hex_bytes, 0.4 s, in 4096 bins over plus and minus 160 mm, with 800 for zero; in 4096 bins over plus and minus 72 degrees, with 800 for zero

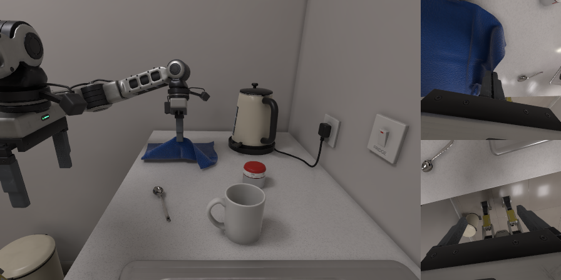R -274 214 352, 0 100 0, 2 0 -100, 110. L -91 275 709, 3 96 -29, 7 -29 -96, 2. Camera 1275, 1 37 93, 100 -2 0

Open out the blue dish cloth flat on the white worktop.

80080080080080080000080399A99C9D07FF7FFFF1
